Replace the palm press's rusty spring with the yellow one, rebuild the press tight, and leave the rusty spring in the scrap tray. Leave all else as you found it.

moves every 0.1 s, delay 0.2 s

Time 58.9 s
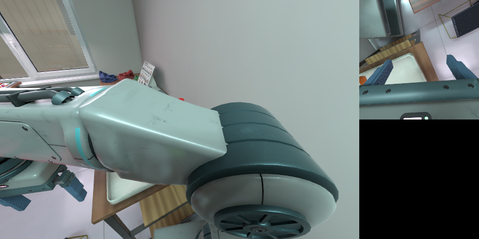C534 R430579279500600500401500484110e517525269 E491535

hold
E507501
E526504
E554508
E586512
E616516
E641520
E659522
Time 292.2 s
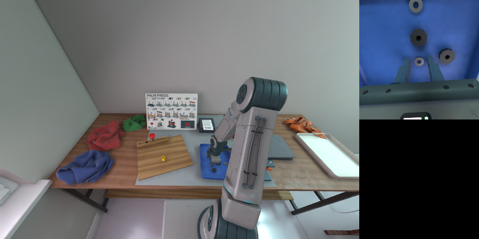C541 R554687350500600500499500400033e558544323 E500542

hold
R500488499500500500516
R500475499
R501461499
R501455499
R502450500
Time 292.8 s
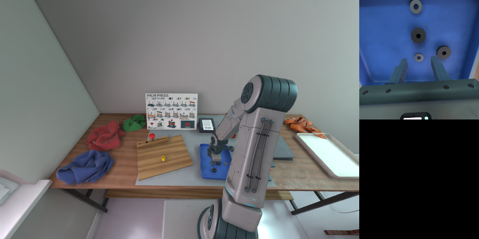C541 R554680350500600500499500400048e558541319 E500542

R502449500
R506454499
R511461498
R522472494
R532483491
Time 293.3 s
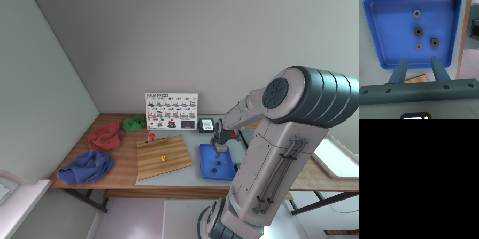C541 R556656349500600500499500400048e557528297 E500542

R542493490
R547498490
R550500489
R551500487
R551501486
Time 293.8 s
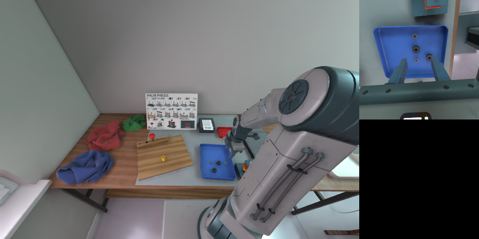C541 R575649345499600500499500400048e558526288 E500542

R551501486
R550501486
R549500487
R549500488
R545502490
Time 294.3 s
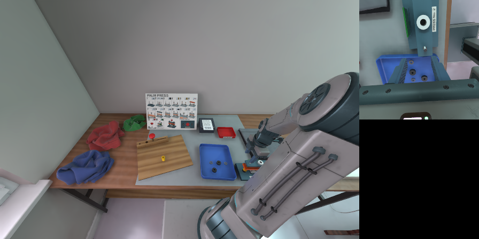C541 R601650338499600500499500400048e567528286 E500542

R529508494
R511513498
R501510500
hold
R500501500
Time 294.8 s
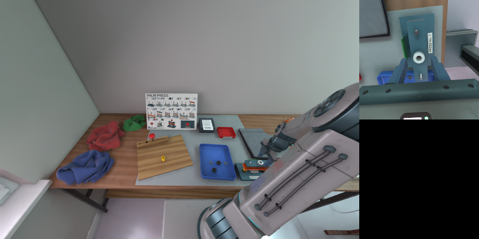C541 R616653335499600500499500400048e577531286 E500542

hold
hold
R500502500
R500506500
R499510500
